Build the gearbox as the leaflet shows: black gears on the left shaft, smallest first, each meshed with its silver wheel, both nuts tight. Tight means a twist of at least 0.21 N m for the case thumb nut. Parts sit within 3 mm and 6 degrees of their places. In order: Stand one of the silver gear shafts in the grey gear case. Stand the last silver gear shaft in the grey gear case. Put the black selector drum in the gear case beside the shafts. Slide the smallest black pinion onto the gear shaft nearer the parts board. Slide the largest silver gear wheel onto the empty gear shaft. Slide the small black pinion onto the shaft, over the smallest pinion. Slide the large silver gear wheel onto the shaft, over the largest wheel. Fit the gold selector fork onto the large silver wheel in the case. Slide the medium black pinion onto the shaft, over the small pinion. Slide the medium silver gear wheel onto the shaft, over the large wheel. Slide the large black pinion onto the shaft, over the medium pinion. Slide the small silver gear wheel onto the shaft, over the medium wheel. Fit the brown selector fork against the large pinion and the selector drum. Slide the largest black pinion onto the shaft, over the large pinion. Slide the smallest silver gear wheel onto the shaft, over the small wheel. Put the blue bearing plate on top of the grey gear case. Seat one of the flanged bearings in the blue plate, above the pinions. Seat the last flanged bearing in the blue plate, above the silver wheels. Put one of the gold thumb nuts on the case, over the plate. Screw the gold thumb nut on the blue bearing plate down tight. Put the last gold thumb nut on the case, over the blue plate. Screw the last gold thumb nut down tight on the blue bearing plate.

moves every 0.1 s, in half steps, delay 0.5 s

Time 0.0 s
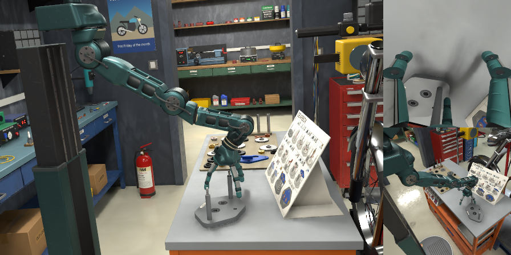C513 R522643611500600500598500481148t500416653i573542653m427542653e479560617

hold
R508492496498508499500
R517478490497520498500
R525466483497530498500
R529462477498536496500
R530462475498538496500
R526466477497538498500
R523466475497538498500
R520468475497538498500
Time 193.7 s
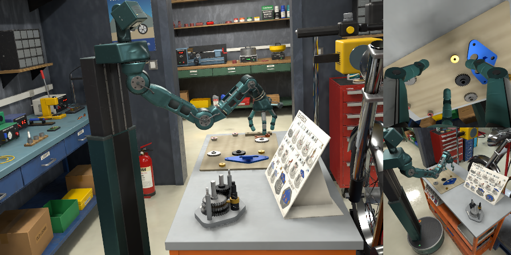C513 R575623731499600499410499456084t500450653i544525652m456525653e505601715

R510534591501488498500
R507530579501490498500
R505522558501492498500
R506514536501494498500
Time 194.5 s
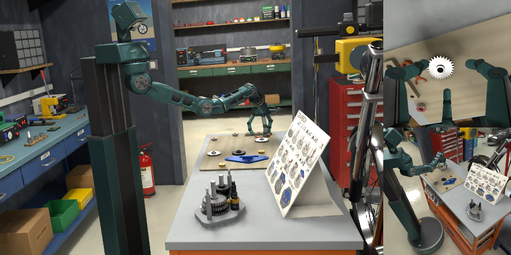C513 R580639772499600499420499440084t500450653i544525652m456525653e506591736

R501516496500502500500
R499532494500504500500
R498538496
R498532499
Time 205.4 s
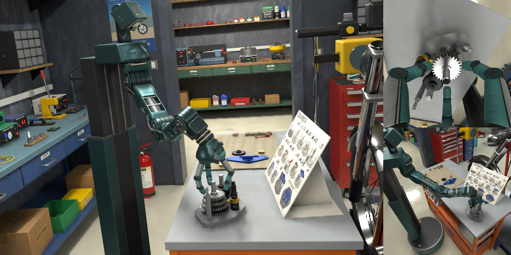C513 R506624573500600500406500534070t500457653i537522653m463522652e465589637

R501482496
hold
R500500500
hold
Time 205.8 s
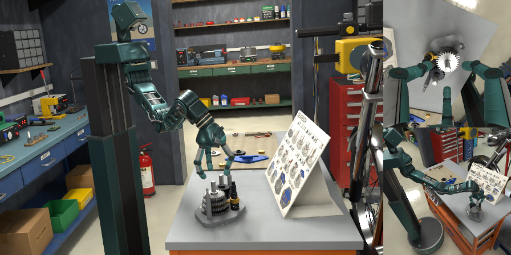C513 R507611571500600500406500534069t500457652i537522652m462522653e467580633

hold
B498500507
B494500518
B489500531
R502498504 B484499543
B480499554
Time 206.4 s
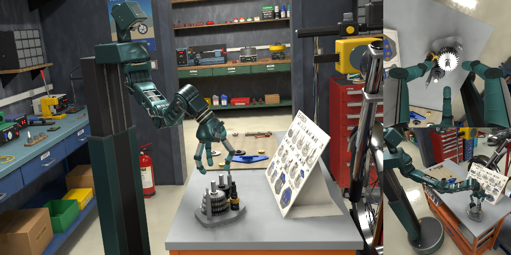C513 R507608570500600500406500534069t500457652i537522652m462522653e467576632

B478499561
R499498502 B476499567
B474498573
B472498577
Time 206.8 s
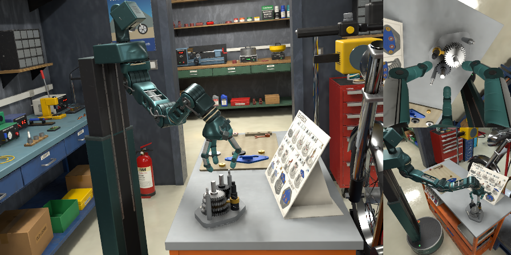C513 R514608577500600501404500528069t500457652i537522652m462522653e469576636

R500500503 B473498575
B474498573
B475498569
B477499562
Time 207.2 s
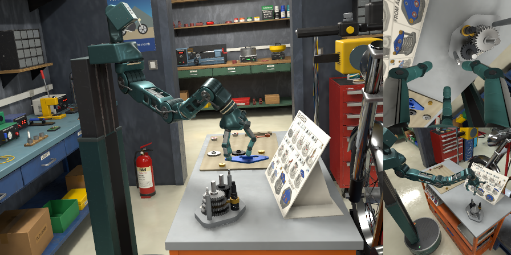C513 R531608603500600500400500509069t500457652i537522652m462522653e475576650

R500500497 B481499553
B485499544
R500500497 B488499533
B493500520
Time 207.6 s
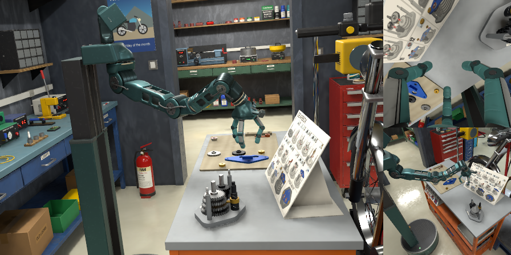C513 R543608637500600500401500486069t500457652i537522652m462522653e479576671

R500502497 B498500510
R501502496 B504500510
B510500521
R505502504 B516500536
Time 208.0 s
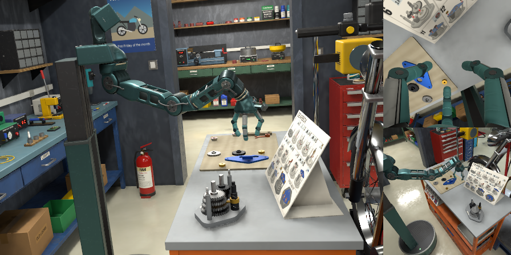C513 R547608660500600500404500471069t500457652i537522652m462522653e478576685

B522501549
B527501559
R504500505 B531502567
B533502574
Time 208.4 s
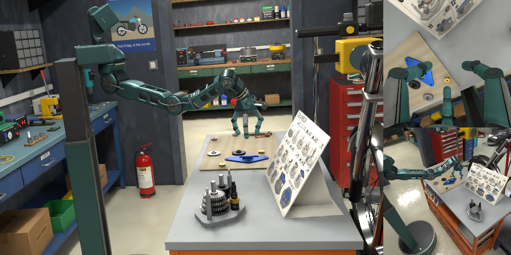C513 R549608665500600500405500467069t500457652i537522652m462522653e478576689

R500500503 B534502576
B535502576
B534502575
B532502571
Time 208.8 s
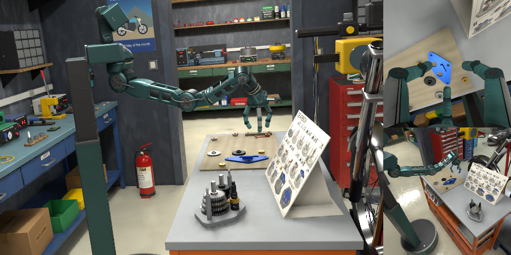C513 R566608692500600500411500454069t500457652i537522652m462522653e491576702

B528502562
B524502552
B518501540
R498496496 B512501526
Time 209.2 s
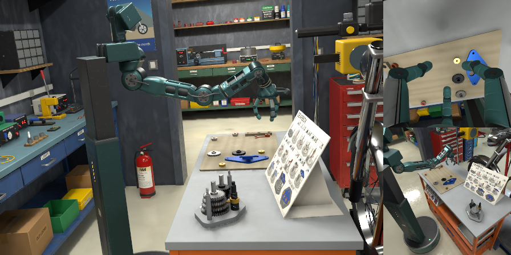C513 R584608736499600500424500435069t500457652i537522652m462522653e508576729

R498498493 B506501511
R499498492
hold
hold
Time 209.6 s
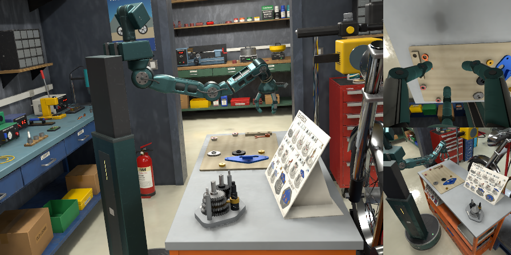C513 R590608773499600500436499423069t500457652i537522652m462522653e518576754

hold
hold
hold
hold
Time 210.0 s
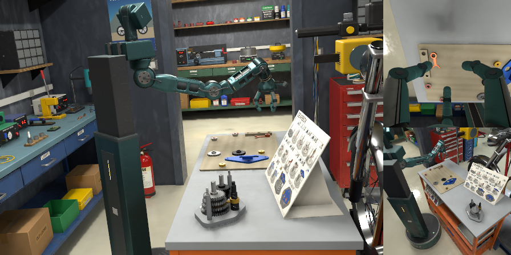C513 R591608779499600500439499421069t500457652i537522652m462522653e519576761

hold
R499518509500508500500t500504500i496498500m504498500
R496538522500516500500t500510500i491495500m509495500
R497560535500522500500t500512500i490494500m511494500
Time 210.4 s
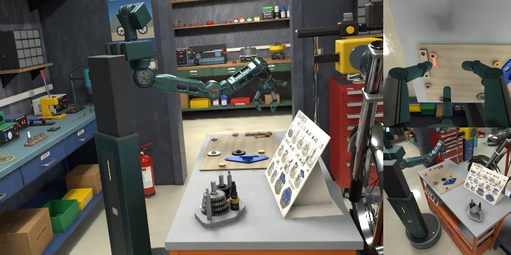C513 R591608779500600500439500421069t500457652i537522652m462522653e519576760

R501572543500528500500t500503499i497498499m504498499
R500582544500532500500t500510497i487492496m514492495
R497582545500534497500t500503500i497498500m503498500
R498572543500530497500t500506499i492496498m508495498
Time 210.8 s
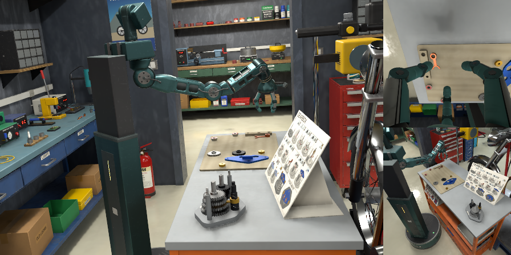C513 R591610780499600500435500424065t500459652i536521652m464521653e519577761

R499562539498526499500t500498502i503501502m497502502
R500548527500520500500t500499501
R500534517501512498500
R501516508501506498500
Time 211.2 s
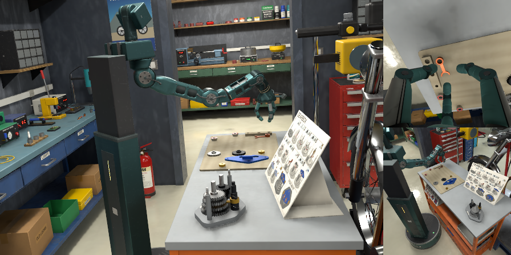C513 R590626789499600500421499439039t500471651i524514651m477513650e515585766

hold
hold
hold
R501512491
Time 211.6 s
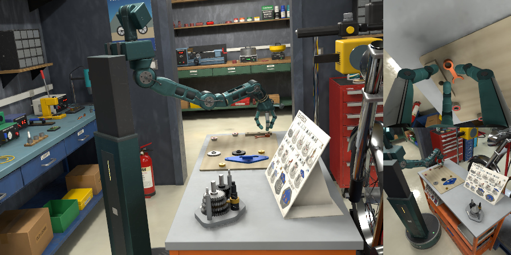C513 R590639796499600500411499454040t500471652i525514652m476514652e512590772

R503524482497502500500
R502534484
R500534493
R500522497
R500508500
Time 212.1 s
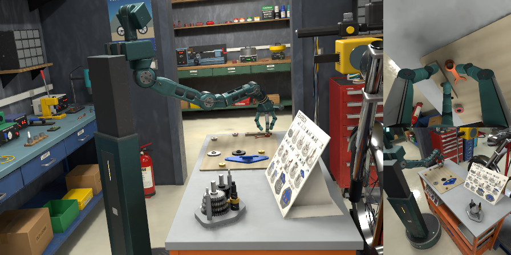C513 R590640797500600500410500455041t500471652i525515652m475514652e511591773

hold
Rt500502500i498499500m502499500
Rt500508500i493496500m507496500
Rt500511500i490494500m510494500
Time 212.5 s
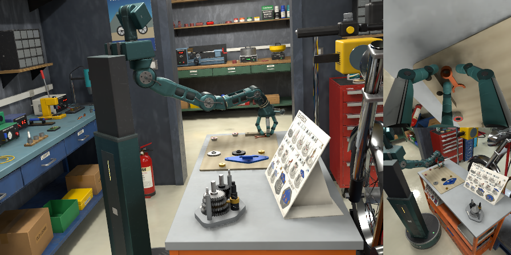C513 R591646794500600499410499456041t500471652i525515652m475514652e511591772

Rt500502500i497498499m503498499
Rt500509496i487493494m513493494
Rt500515492i480489488m519489489
R500496500t500516493i480488489m519489490
